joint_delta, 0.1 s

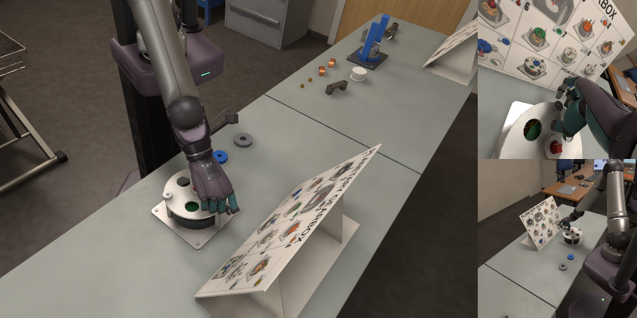R joints 35 40 20 115 -6 -8 -16, 534 -96 865, 0 0 -100, 100 1 0, 13, tips 13 28 107, 22 67 109, 6 45 69, -10 42 61, -22 41 56. Torso joints 691. Base. Camera 940 -363 1518, -56 43 -71, 56 83 7

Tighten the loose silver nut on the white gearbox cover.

R500500500500500501500494t490504500i508495500m500500500r500500500l501500499 B500500500
